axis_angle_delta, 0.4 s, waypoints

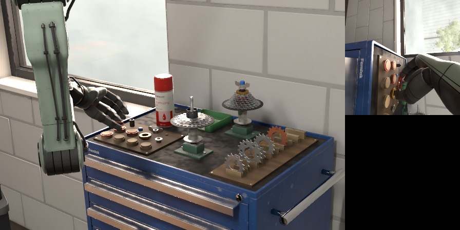R 385 460 63, 67 -24 -71, 44 89 11, 38, tips 19 28 148, 27 85 150, 5 85 150, -16 80 145. Base. Camera -190 -1109 656, 42 85 -33, 89 -46 -5

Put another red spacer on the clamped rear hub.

position: 0.5 -0.6 6.1; rotation: -0.74 0.03 -0.67 0.2; gripper: 2.3; thumb: 0.1 0.3 0.0; index: 0.0 -0.3 0.0; middle: 0.0 0.0 0.0; ring: 0.0 0.0 0.0
base: 0.0 0.0 0.0
